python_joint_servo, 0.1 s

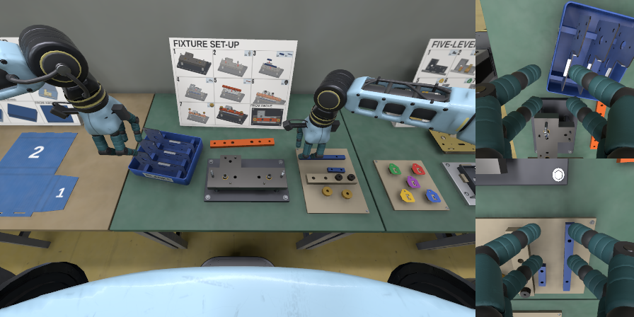R joints 92 51 -105 105 86 -77 55, 461 -212 91, 0 -3 -100, 100 0 0, 25, tips 18 -21 131, 19 20 131, -19 21 131, -19 -21 131. L joints 126 68 -124 122 -79 84 49, 401 270 201, 0 -1 -100, 100 0 0, 25, tips 19 21 131, 19 -21 131, -19 -21 131, -19 20 131. Torso joints 709. Base. Head 0 58. Camera 122 0 586, 53 0 -85, 0 -100 0
right.servo_j([1.599, 0.882, -1.840, 1.834, 1.507, -1.348, 0.958])
right.gripper.move(0.025)
right.move_thumb(0.018, -0.021, 0.131)
right.move_index(0.019, 0.020, 0.131)
right.move_middle(-0.019, 0.021, 0.131)
right.move_ring(-0.019, -0.021, 0.131)
left.servo_j([2.207, 1.194, -2.160, 2.129, -1.376, 1.460, 0.858])
left.gripper.move(0.025)
left.move_thumb(0.019, 0.021, 0.131)
left.move_index(0.019, -0.021, 0.131)
left.move_middle(-0.019, -0.021, 0.131)
left.move_ring(-0.019, 0.020, 0.131)
torso.move(0.709)
base.move(0.000, 0.000, 0.000)
head.move(0.001, 1.015)

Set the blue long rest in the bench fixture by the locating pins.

right.servo_j([1.594, 0.987, -1.877, 1.740, 1.528, -1.292, 0.766])
right.move_index(0.019, 0.020, 0.132)
left.servo_j([2.207, 1.193, -2.160, 2.129, -1.376, 1.460, 0.859])
left.move_ring(-0.019, 0.021, 0.131)
